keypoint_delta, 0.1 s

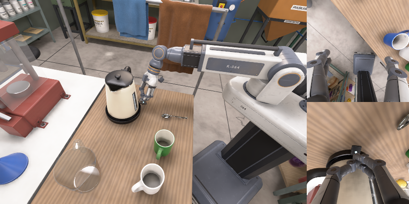R -17 559 524, -29 90 -33, 57 -11 -81, 0, tips 0 0 141, 12 -3 143, -12 -2 144. L 167 388 -162, 0 100 0, -56 0 83, 126, tips 0 75 145, 12 -74 147, -12 -74 147. Camera 621, 5 74 67, 100 -7 0

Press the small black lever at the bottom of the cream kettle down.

R512454504480504526518497473t500461511i500545510m500536510 L501500500499499500499499500
